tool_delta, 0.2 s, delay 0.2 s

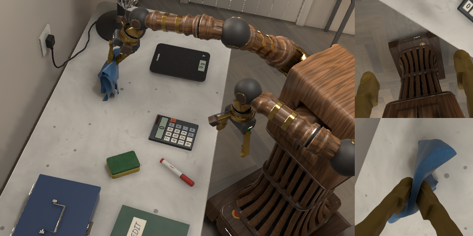R -117 1077 1134, -41 91 5, 91 41 11, 3. L 266 1046 797, 0 100 0, -57 0 82, 100. Camera 1965, 7 77 64, 100 -10 0

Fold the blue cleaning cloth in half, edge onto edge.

R475609502521504515497 L500500500500500500500
